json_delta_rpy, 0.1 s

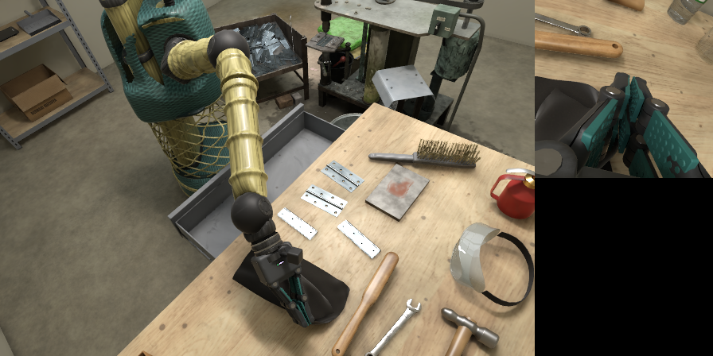R 456 -1267 961, 34 -74 -58, -85 -50 15, 3. Camera 469 -1481 1673, -7 63 -77, 99 -4 -13

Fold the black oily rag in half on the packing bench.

{"arm": {"position": {"x": -1.4, "y": -0.8, "z": -1.2}, "rotation": {"roll": -0.3, "pitch": 0.0, "yaw": -0.2}, "grip": 0.03}}
